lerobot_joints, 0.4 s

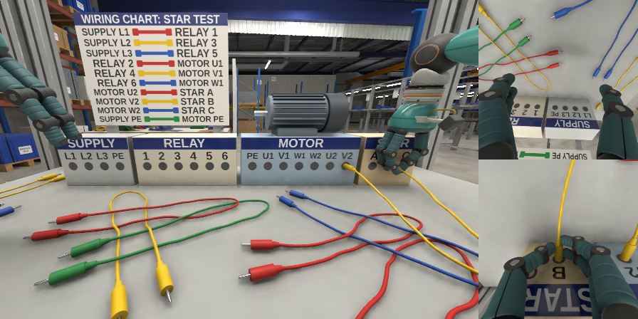R joints 81 67 -55 71 83 -88 -71, 596 -384 61, 11 -1 -99, -4 100 -1, 5, tips 0 -11 145, 12 10 146, -12 12 146. L joints 77 91 -43 123 95 -90 -36, 427 309 160, 20 0 -98, -1 100 -1, 126, tips 0 75 145, 12 -74 147, -12 -74 147. Torso joints 451. Base. Head 0 15. Camera 198 0 183, 97 0 -25, 0 -100 0
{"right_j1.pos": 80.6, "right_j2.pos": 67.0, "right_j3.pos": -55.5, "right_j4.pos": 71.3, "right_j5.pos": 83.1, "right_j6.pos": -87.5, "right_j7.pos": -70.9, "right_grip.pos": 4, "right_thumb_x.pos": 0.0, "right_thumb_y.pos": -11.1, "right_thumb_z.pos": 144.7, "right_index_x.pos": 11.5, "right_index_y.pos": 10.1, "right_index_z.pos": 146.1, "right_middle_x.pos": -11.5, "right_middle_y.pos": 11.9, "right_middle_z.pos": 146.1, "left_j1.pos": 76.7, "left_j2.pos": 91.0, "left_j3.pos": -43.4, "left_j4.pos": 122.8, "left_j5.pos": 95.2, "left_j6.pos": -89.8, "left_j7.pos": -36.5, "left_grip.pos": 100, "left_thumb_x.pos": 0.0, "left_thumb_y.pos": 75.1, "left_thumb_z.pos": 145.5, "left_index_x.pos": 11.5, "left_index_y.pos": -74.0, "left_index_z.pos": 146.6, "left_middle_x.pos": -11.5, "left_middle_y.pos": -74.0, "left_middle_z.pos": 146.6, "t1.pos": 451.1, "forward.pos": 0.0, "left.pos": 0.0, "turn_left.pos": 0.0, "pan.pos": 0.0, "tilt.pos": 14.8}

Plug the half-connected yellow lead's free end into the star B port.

{"right_j1.pos": 80.0, "right_j2.pos": 67.9, "right_j3.pos": -55.1, "right_j4.pos": 73.3, "right_j5.pos": 83.1, "right_j6.pos": -86.9, "right_j7.pos": -69.9, "right_grip.pos": 0, "right_thumb_x.pos": 0.0, "right_thumb_y.pos": -12.7, "right_thumb_z.pos": 143.2, "right_index_x.pos": 11.5, "right_index_y.pos": 13.1, "right_index_z.pos": 145.1, "right_middle_x.pos": -11.5, "right_middle_y.pos": 12.9, "right_middle_z.pos": 145.1, "left_j1.pos": 76.6, "left_j2.pos": 91.1, "left_j3.pos": -43.4, "left_j4.pos": 122.8, "left_j5.pos": 95.2, "left_j6.pos": -89.8, "left_j7.pos": -36.5, "left_grip.pos": 100, "left_thumb_x.pos": 0.0, "left_thumb_y.pos": 75.1, "left_thumb_z.pos": 145.4, "left_index_x.pos": 11.5, "left_index_y.pos": -74.1, "left_index_z.pos": 146.5, "left_middle_x.pos": -11.5, "left_middle_y.pos": -74.1, "left_middle_z.pos": 146.5, "t1.pos": 451.1, "forward.pos": 0.1, "left.pos": 0.0, "turn_left.pos": 0.0, "pan.pos": 0.0, "tilt.pos": 14.8}
